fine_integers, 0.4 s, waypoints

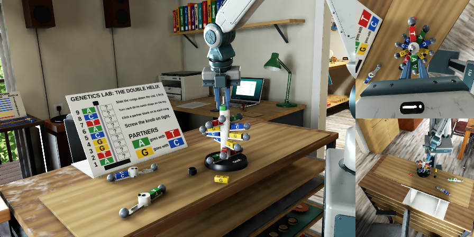R 470 -115 221, 6 -27 -96, -98 -20 -1, 17. Camera 182 803 401, 43 -88 -22, -90 -43 -6
46955,-11488,22115,22871,-18684,3246,1727

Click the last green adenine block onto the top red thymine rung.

46947,-11427,19622,22751,-18651,3403,0
